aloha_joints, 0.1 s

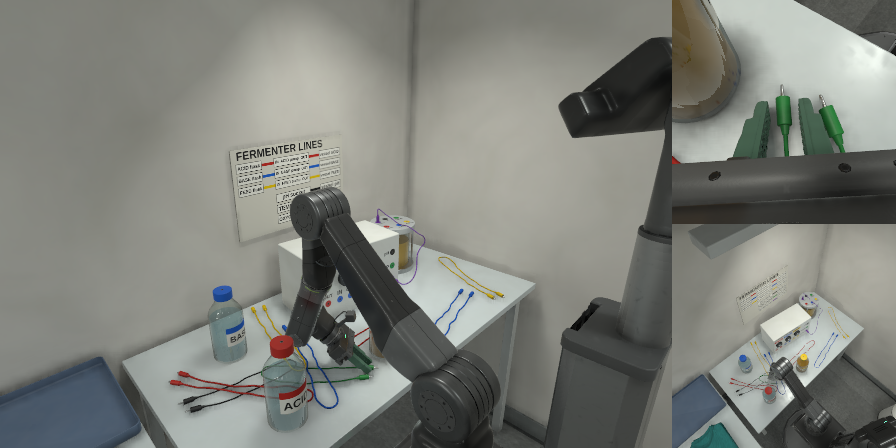R joints -1 60 95 -30 65 163, 424 -155 776, -54 -46 -70, -66 76 0, 25. Torso joints 430. Base. Camera -229 532 1537, 70 -63 -33, -68 -74 -3
[-0.010, 1.046, 1.666, -0.530, 1.142, 2.840, 0.23, 0.430, 0.000, 0.000, 0.000]

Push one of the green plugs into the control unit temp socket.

[-0.010, 1.048, 1.663, -0.530, 1.143, 2.839, 0.00, 0.430, 0.000, 0.000, 0.000]
